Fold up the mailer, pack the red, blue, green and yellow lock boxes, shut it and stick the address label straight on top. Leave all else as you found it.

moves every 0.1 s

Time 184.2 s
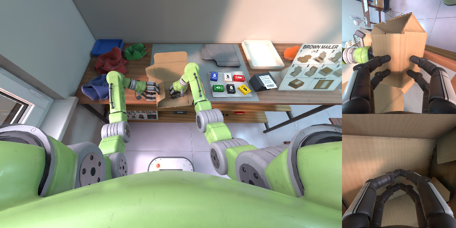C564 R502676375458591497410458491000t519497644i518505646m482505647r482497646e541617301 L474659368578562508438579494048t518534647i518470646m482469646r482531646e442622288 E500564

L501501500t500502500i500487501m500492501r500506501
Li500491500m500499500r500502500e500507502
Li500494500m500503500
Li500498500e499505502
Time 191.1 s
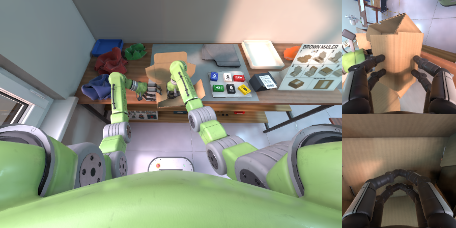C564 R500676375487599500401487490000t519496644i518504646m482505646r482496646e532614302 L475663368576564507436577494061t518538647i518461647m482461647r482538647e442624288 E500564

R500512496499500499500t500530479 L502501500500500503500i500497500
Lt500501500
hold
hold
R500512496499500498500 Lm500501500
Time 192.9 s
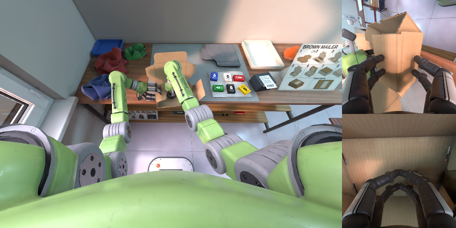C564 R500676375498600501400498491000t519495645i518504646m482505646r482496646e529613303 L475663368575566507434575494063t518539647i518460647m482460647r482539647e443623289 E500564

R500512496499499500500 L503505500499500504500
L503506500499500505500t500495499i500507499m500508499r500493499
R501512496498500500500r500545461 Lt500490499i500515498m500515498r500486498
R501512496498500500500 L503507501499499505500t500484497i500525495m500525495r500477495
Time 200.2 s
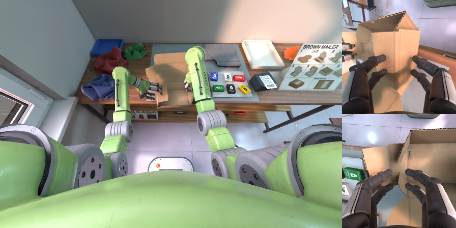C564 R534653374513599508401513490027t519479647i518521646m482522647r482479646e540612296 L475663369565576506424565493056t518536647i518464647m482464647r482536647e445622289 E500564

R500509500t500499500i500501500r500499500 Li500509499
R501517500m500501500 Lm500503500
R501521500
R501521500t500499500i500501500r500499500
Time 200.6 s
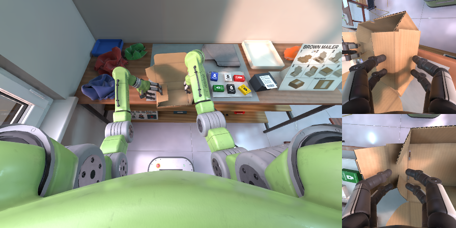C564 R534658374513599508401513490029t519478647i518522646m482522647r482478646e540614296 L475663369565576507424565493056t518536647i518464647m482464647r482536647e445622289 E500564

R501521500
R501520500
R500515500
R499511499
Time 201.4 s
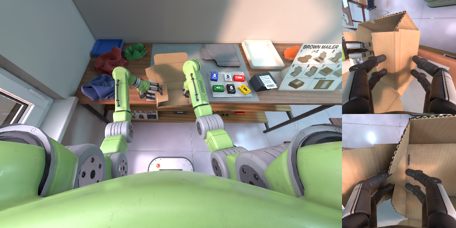C564 R533669374513599508401514490026t519479646i518521646m482521646r482478646e540618294 L475663369565576507424565493056t518536647i518464647m482464647r482536647e445622289 E500564

R498502500t500511497i500484495m500484495r500516495
R497502500t500511497i500485495m500484495r500515495
R497502499t500509497i500488496m500488496r500512496
R498502499t500507498i500492497m500491497r500509497
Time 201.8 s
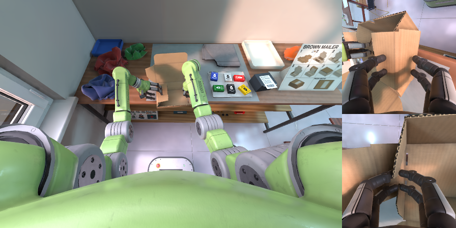C564 R532670374513599508401514490001t519490643i518506642m482507642r482491642e540618294 L475663369565576506424565493056t518536647i518464647m482464646r482536647e445622289 E500564

Rt500506498i500494498r500509497
Rm500492497r500509497 Li500509499
Rt500506497i500492497m500490496r500511496
Rt500506498
hold
R501501500
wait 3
R501501500 Lm500501501
Rr500511495
hold
hold
R500502500
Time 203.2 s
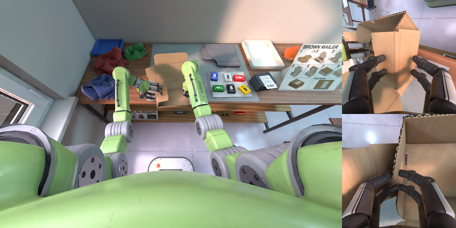C564 R532670374513599508401513490000t519491644i518506642m482507643r482492643e540618294 L475663369565576507424565493056t518536647i518464646m482464647r482536647e445622289 E500564

R498504500
R497505499
R497506499i500493497
R498507499
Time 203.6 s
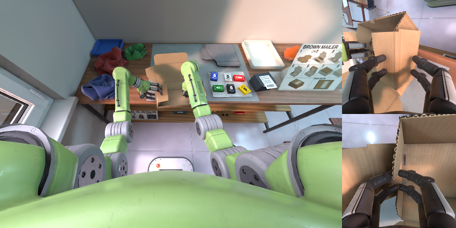C564 R531671374513599509401514490000t519491644i518505642m482506642r482492643e539618295 L475663369565576507424565493056t518536647i518464646m482464647r482536647e445622289 E500564

R498507499m500492497
R498508499t500507497i500494498r500512495
R497509499
R498510499
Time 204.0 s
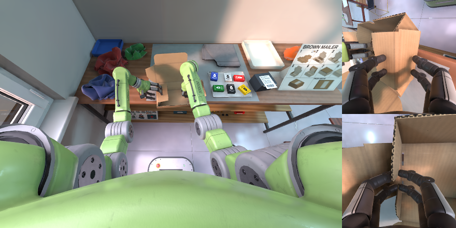C564 R530671375513599509401514490000t519491644i518505641m482506642r482492643e539618295 L475663369565576507424565493056t518536647i518464646m482464647r482536647e445622289 E500564

R498511498 Lm500501500
R498511498
R498511498
R498508499 Lm500501500
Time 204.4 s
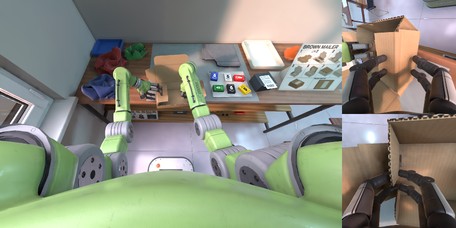C564 R529673374513599509401514490000t519491644i518505642m482506642r482492643e538619294 L475664369564576506424565493054t518536647i518466646m482464647r482536647e445622289 E500564

R498509499 Li500506500
Lm500499500
Li500503500m500499500
Li500502501
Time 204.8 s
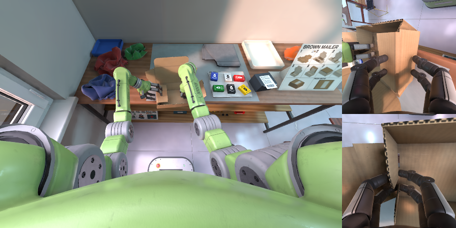C564 R528674374513599509401514490000t518491644i518505642m482506642r482492643e538619294 L475664369564577506424564493052t518536647i518468646m482464647r482536647e445622289 E500564

Li500501501
Li500500501
R501505499 Li500499500
R501505499 Li500499500
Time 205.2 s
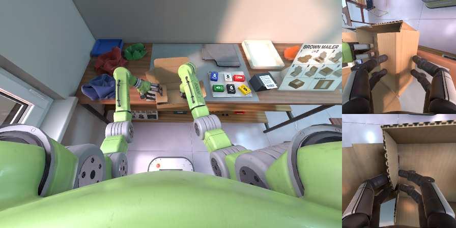C564 R528675374513599509401513490000t518491644i518505642m482506642r482492643e538619294 L475664368564577506424564493053t518536647i518467647m482464647r482536647e445623288 E500564

R501505499 Li500499500
R501505499 Li500499500
R501506499 Li500499500
hold
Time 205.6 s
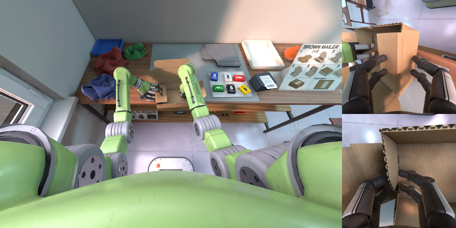C564 R528676374513599509401513490000t518491644i518505642m482506642r482492643e538619294 L475664368564577506423564493055t518536647i518465646m482464647r482536647e445623288 E500564

Li500499501
R501504499
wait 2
Rr500512494 L501501500500500503500t500497499i500504499m500504499r500496499
L502502500499500506500t500493499i500510498m500510498r500490498
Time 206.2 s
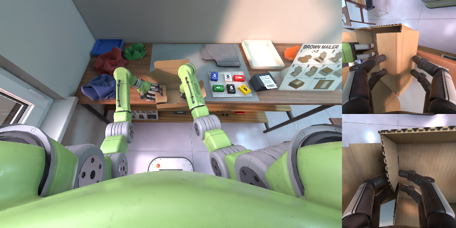C564 R528676374513599509401514490000t518491644i518506642m482506643r482492643e538619294 L475664368563577506423564493057t518536647i518463647m482464647r482536647e445623288 E500564

L503502500499500507500r500491499
L503502500499500507500t500494500i500510499m500509499r500492499
L502502500500500507500t500502501i500499501m500499501r500503501
L502502500500500507500t500502501i500499501
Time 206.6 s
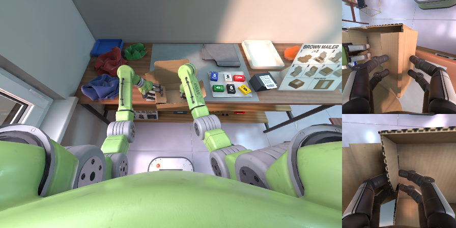C564 R528676374513599508401514490000t518491644i518506642m482507643r482492643e538619294 L476665368555584505417555492044t518530646i518469646m482470646r482529645e447622289 E500564

L502502499499500507500t500503501i500498501r500504502
L502502500499500508500t500499500i500501500m500500501r500500501
L502502500499500508500t500495499i500508499m500507499r500493499
L502502500500500508500t500493499i500510498m500510499r500489498
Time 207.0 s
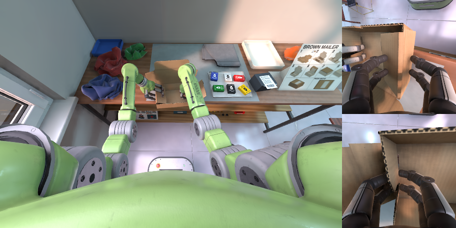C564 R528676374513599508401514490000t518491644i518506642m482507643r482492643e538619294 L476666368546589504412546492046t518531647i518468647m482468647r482531647e449621290 E500564

L502503499499500508500t500494499i500510498m500510498
L502502499499500508500t500495499r500493499
L502502500499500508500
L502502500500500508500
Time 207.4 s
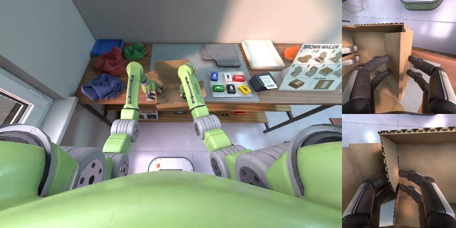C564 R528676374513599508401514490000t518491644i518506642m482507643r482492643e538619294 L476667368535593503407536491036t518526646i518474645m482474645r482526646e452620290 E500564

L502502499500500508500
L502502499499500508500i500503500m500503500r500495499
L501502500499500508500m500502500
L501503500499500507500
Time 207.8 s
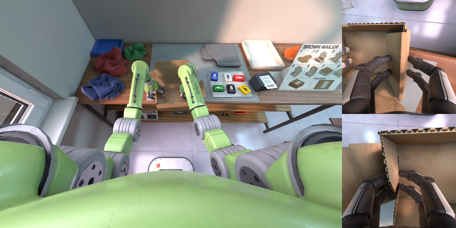C564 R528676374513599508401514490000t518491644i518506642m482507643r482492643e538619294 L476668368524597502403525491033t518525645i518476645m482476645r482524646e454620291 E500564

L501503499499500507500
L500503499499500507500t500498500i500503500m500502500r500495499
L500503499499500506500t500493499i500507499m500507499r500491498
L500503499500500506500i500509498m500509498r500491498
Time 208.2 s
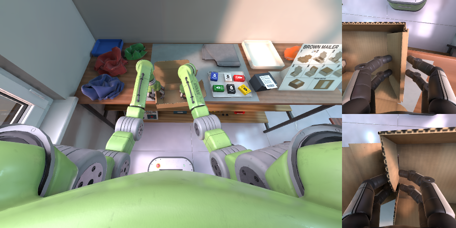C564 R528676374513599508401513490000t518492644i518506642m482507643r482492643e538619294 L476669368515599501402515491029t518523645i518478645m482477645r482522645e456619292 E500564

L500503499500500507500t500493499i500511498m500511498r500490498
L501503500499500507500t500492498i500511497m500511497r500488497
Lt500492498i500511497m500511497r500487497
Rt500505498i499493497m499491497r499513494 Lt500491498i500511497m500510497r500486496
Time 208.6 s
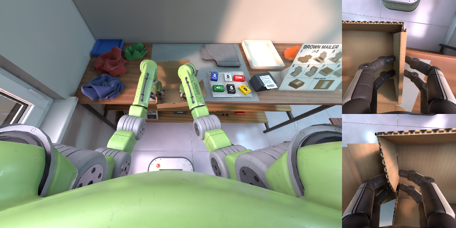C564 R528676374513599508401514490000t518491644i518506642m482507643r482492643e538619294 L476670368507600500401507490014t518516644i518486644m482486644r482515644e458618293 E500564

Lt500492498i500511497m500510497r500487496
Lt500491498i500511497m500510497r500486496
L502499499t500496499i500504499m500503499r500493498
Lt500499500i500499500m500499501r500497500
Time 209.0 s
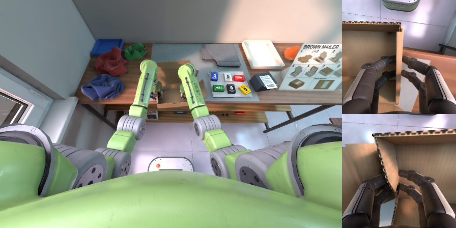C564 R528676374513599508401514490000t518491644i518506642m482507643r482492643e538619294 L475670368507600500401507490005t518512644i518491644m482490643r482512644e458618293 E500564

L502499499500500501500t500495498i500505498m500505499r500491497
L501500500500500502500t500489495i500514493m500513494r500482492
L501500500500500503500t500488495i500516493m500515493r500481491
L500500500500501504500t500486494i500518492m500518492r500478490
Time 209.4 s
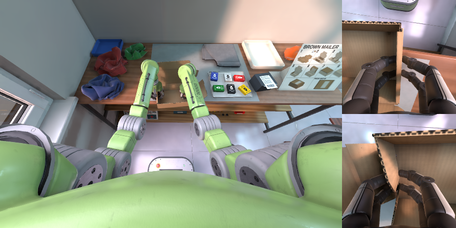C564 R528676374513599508401514490000t518491644i518506642m482507643r482492643e538619294 L475670368504600500401504490004t518511644i518491643m482491643r482511644e459618293 E500564

L500499500500501504500t500486494i500519491m500519491r500478489
Lt500485493i500520490m500520490r500477488
Lt500485492i500522488m500521489r500476487
Rt501506497i499493497m499490495r499513493 Lt500484492i500523488m500522488r500475486
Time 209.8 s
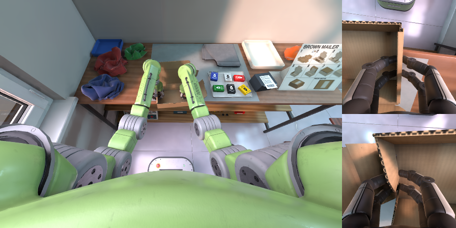C564 R528676374513599508401513490000t518491644i518506642m482507643r482492643e538619294 L475670368500600500400500491003t518510644i518491644m482491644r482510644e459618293 E500564

Ri499493497m499490495r499513493 Lt500483491i500524487m500523487r500474485
Ri499493497m499491495r499513493 Lt500482491i500525487m500524487r500473485
Ri499493497m499491496r499513493 Lt500482490i500526486m500525486r500472484
L500499498
hold
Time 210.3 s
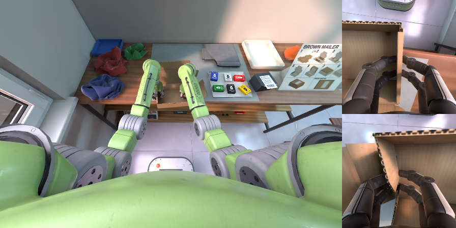C564 R528676374513599508401514490000t519491644i518506642m482507643r482493643e538619294 L475670368500600500400500491003t518510644i518491644m482491643r482510644e459618293 E500564

Ri499493497m499490496r499513493
Ri499493498m499490496r499512494
Ri499493498m499490496r499512494
Ri499493498m499490496r499513494
Ri499494497m499490496r499513493
Ri499494497m499490496r499513493 L500500499
Ri499494497m499490496r499513493 L500501499
Ri499494498m499490496r499513494 L500502499
Ri499493498m499490496r499513494 L500503499
Ri499493498m499490496r499513494
Ri499493498m499490496r499513494 L500504499
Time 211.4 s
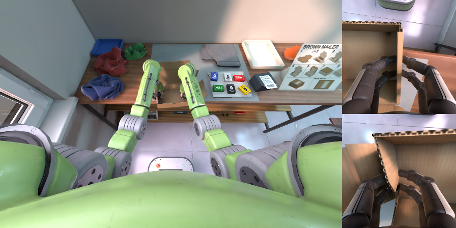C564 R528676374513599509401513490000t519491644i518505643m482507643r482493643e538619294 L475670368500600500400500491003t518510644i518491644m482491643r482510644e459618293 E500564

Ri499494497m499490496r499513493 L500505499
Ri499494497m499490496r499513493
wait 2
R500502498
R500501498t500504498i499495498m499492497r499510495
R500500499t500501499i500498499m500497499r500503498e500506501 Le501505502
R501499499t500499500i500501500m500501500r500499500
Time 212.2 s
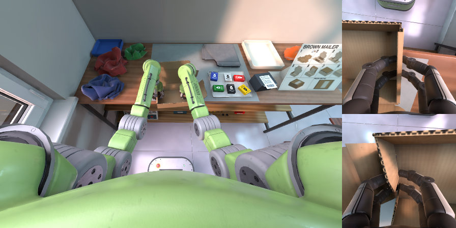C564 R528676374513599508401513490000t518490644i518506642m482507643r482492643e538620294 L475670369500600500400500491003t518510644i518491644m482491643r482510644e459618294 E500564

Rt500499500r500499500
R500496500
R500482500i500501500m500501500
R501467501t500498500i500502500m500502500r500499500
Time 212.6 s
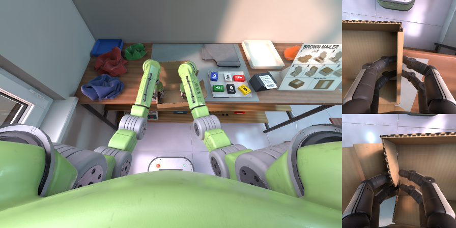C564 R528671374513599508401513490003t518489644i518507643m482509643r482490644e538620294 L475670368500600500400500491003t518510644i518491644m482491643r482510644e459619294 E500564

R502460500t500496500i500504500m500504500r500497500
R502462500r500496500
R502476500t500498500r500498500
R501490500i500503501m500503501r500498500
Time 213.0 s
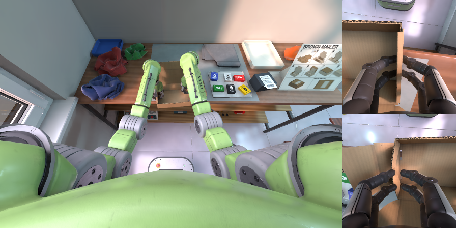C564 R529659374512599509401513490010t518485644i518511643m482512643r482487644e538615296 L475670369500600500400500491003t518510644i518491644m482491643r482510644e459619294 E500564

Rt500498502i500506503m500505502r500496502
Rt500497502i500507503m500506502r500495502
Rt500496501i500507502m500505502r500495502
Rt500497501i500505502m500504502
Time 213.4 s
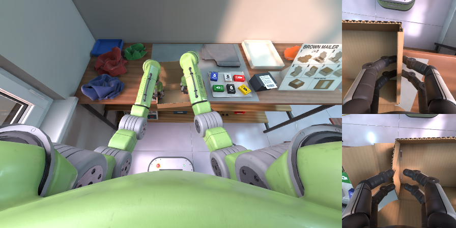C564 R529659374513599508401513490020t518482646i518518646m482518646r482482646e538615296 L475670368500600500400500491003t518510644i518491644m482491643r482510644e459619294 E500564

Ri500503501r500497501
R499499500
hold
hold
hold
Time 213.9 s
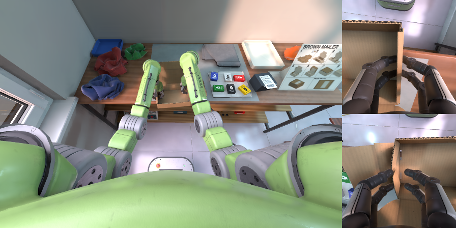C564 R528658374513599508401513490023t518480647i518519646m482520647r482480646e538615296 L475670368500600500400500491003t518510644i518491644m482491643r482510644e459619294 E500564

R507490500498500506500t500495500i500506500m500506500r500494500
R513479500496500512500t500497500i500503500m500503500r500497500
R516474500495500515500t500492500i500508500m500508500r500492500
R516474500495500516500t500498500i500502500m500502500r500498500
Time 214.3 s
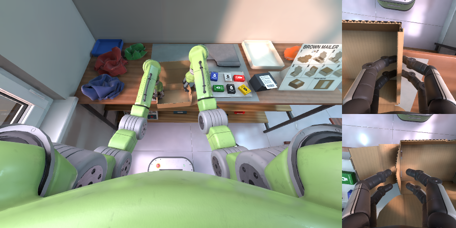C564 R532652374499600504401499490032t518476647i518524647m482524647r482476646e542610298 L475670368500600500400500491003t518510644i518491644m482491643r482510644e459619294 E500564

R516474501495500516500t500493500i500507500m500507500r500493500
R516475502495500516500t500498500i500502500m500502500r500498500
R516482501496500517500t500493500i500507500m500507500r500493500 Lt500482490i500525486m500524487r500472483
R515490501498500517500t500498500i500502500m500502500r500498500
